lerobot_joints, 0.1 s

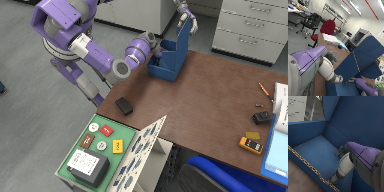R joints 79 2 -93 94 13 -83 85, 417 150 756, 1 1 -100, 98 20 1, 83, tips 14 -3 125, 21 93 126, 4 97 125, -13 97 122. L joints -36 114 3 89 52 53 102, 459 324 893, 3 -91 -42, -100 -4 1, 52, tips 15 -14 124, 21 -81 126, 4 -80 125, -12 -81 122. Torso joints 413. Base. Camera 768 -765 1771, -29 52 -80, 90 44 -4
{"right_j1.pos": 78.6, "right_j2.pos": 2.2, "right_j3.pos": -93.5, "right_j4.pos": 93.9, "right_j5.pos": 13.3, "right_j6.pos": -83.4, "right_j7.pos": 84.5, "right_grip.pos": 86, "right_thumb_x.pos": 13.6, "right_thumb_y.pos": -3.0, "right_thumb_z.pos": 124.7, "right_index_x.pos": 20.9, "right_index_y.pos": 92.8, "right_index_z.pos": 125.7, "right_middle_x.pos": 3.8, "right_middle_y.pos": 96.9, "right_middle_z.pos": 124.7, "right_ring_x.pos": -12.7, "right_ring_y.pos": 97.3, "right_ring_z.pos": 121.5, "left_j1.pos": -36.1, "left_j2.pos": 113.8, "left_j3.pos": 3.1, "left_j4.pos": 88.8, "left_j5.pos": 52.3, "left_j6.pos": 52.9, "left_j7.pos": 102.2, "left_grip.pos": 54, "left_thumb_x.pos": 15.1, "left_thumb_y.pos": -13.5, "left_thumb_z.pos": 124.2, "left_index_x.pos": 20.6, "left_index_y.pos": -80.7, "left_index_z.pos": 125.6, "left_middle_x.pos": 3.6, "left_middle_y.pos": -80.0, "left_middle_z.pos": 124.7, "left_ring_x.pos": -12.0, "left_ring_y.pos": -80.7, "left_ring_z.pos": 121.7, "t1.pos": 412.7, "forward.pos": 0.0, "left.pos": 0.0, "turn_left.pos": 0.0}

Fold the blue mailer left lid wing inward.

{"right_j1.pos": 78.0, "right_j2.pos": 2.3, "right_j3.pos": -94.5, "right_j4.pos": 93.2, "right_j5.pos": 11.9, "right_j6.pos": -82.6, "right_j7.pos": 85.2, "right_grip.pos": 72, "right_thumb_x.pos": 14.6, "right_thumb_y.pos": 0.5, "right_thumb_z.pos": 125.2, "right_index_x.pos": 20.9, "right_index_y.pos": 94.6, "right_index_z.pos": 125.9, "right_middle_x.pos": 4.0, "right_middle_y.pos": 94.8, "right_middle_z.pos": 125.3, "right_ring_x.pos": -12.6, "right_ring_y.pos": 97.4, "right_ring_z.pos": 121.5, "left_j1.pos": -36.8, "left_j2.pos": 114.2, "left_j3.pos": 3.6, "left_j4.pos": 88.3, "left_j5.pos": 52.6, "left_j6.pos": 53.1, "left_j7.pos": 102.4, "left_grip.pos": 54, "left_thumb_x.pos": 15.3, "left_thumb_y.pos": -14.0, "left_thumb_z.pos": 124.2, "left_index_x.pos": 20.6, "left_index_y.pos": -80.7, "left_index_z.pos": 125.6, "left_middle_x.pos": 3.7, "left_middle_y.pos": -80.4, "left_middle_z.pos": 124.6, "left_ring_x.pos": -12.0, "left_ring_y.pos": -80.9, "left_ring_z.pos": 121.7, "t1.pos": 412.3, "forward.pos": 0.1, "left.pos": 0.2, "turn_left.pos": 0.0}
